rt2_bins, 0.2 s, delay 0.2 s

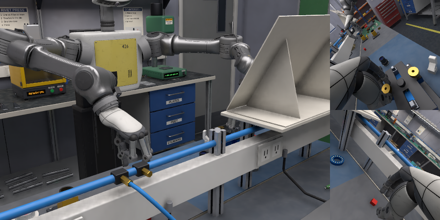R 793 -354 142, 0 0 -100, 95 32 0, 32, tips 15 26 134, 26 75 136, 7 75 136, -11 43 71. L 715 148 85, 0 1 -100, -3 100 1, 17, tips 16 -35 134, 26 -68 135, 7 -67 135, -11 -47 60. Camera 1452 -761 501, -76 59 -27, 62 79 -2

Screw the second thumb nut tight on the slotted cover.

0 128 128 128 128 128 128 174 128 128 128 128 128 128 128 128 128 128 128 128 127 128 128 128 128 127 250 128 128 128 128 128 128 128 128 128 128 128 128
